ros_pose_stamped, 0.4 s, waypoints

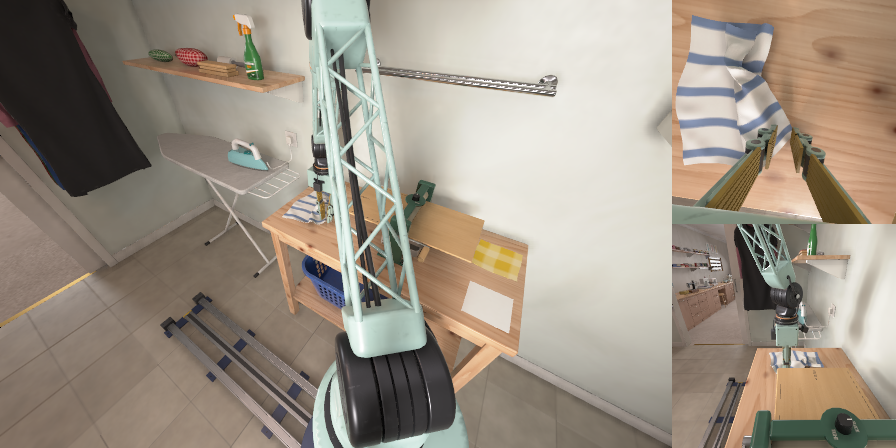R 547 -554 25, 0 0 -100, -100 -4 0, 27. Camera 26 141 749, 41 -62 -67, -83 -56 0
pose: {position: {x: 0.5465, y: -0.5535, z: 0.0252}, orientation: {x: -0.721, y: 0.693, z: 0.002, w: 0.001}}
gripper: {position: 0.0272}

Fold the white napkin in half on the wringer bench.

pose: {position: {x: 0.5465, y: -0.5529, z: 0.0215}, orientation: {x: -0.721, y: 0.693, z: 0.005, w: 0.002}}
gripper: {position: 0.0109}
